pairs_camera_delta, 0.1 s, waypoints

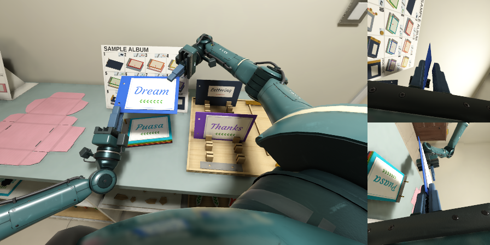R -44 -153 523, -61 73 -31, -2 -40 -92, 3. L -212 -34 479, 4 -92 39, -3 -39 -92, 16. Base. Head -36 44. Camera 486, 0 -72 -70

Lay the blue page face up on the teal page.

R: position x=+0 y=+0 z=+0 rotation rx=+0.3 ry=-0.1 rz=+0.3 grip=-3 | L: position x=+0 y=+1 z=-1 rotation rx=-0.1 ry=+0.2 rz=+0.3 grip=-4 | base forward=+0 left=+0 turn_left=+0.0 | head pan=+0.8 tilt=-0.2
